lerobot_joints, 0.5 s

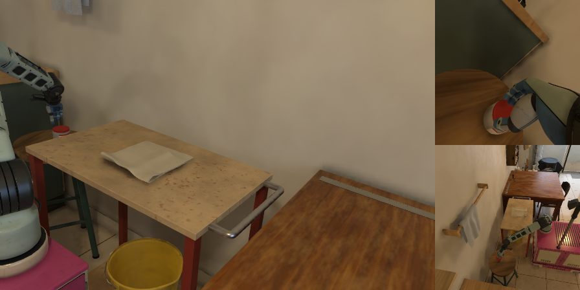R joints -74 49 -44 88 77 33 -64, 782 523 723, 0 -1 -100, 57 82 -1, 37, tips 13 15 105, 18 66 106, 3 64 106, -11 63 103, -24 68 92. Camera -99 -902 1304, 79 48 -38, 55 -83 10
{"j1.pos": -74.1, "j2.pos": 49.4, "j3.pos": -44.0, "j4.pos": 88.0, "j5.pos": 77.0, "j6.pos": 33.1, "j7.pos": -63.8, "grip.pos": 46, "thumb_x.pos": 12.8, "thumb_y.pos": 15.0, "thumb_z.pos": 105.2, "index_x.pos": 17.8, "index_y.pos": 66.1, "index_z.pos": 105.6, "middle_x.pos": 3.3, "middle_y.pos": 63.7, "middle_z.pos": 105.7, "ring_x.pos": -10.5, "ring_y.pos": 63.3, "ring_z.pos": 102.6, "little_x.pos": -24.4, "little_y.pos": 67.6, "little_z.pos": 92.5}

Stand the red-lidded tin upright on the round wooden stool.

{"j1.pos": -71.2, "j2.pos": 52.8, "j3.pos": -44.3, "j4.pos": 82.6, "j5.pos": 76.7, "j6.pos": 35.4, "j7.pos": -62.2, "grip.pos": 100, "thumb_x.pos": 10.8, "thumb_y.pos": -28.8, "thumb_z.pos": 90.9, "index_x.pos": 17.8, "index_y.pos": 106.2, "index_z.pos": 92.5, "middle_x.pos": 3.2, "middle_y.pos": 107.6, "middle_z.pos": 92.9, "ring_x.pos": -10.6, "ring_y.pos": 105.6, "ring_z.pos": 92.0, "little_x.pos": -25.3, "little_y.pos": 103.5, "little_z.pos": 72.0}
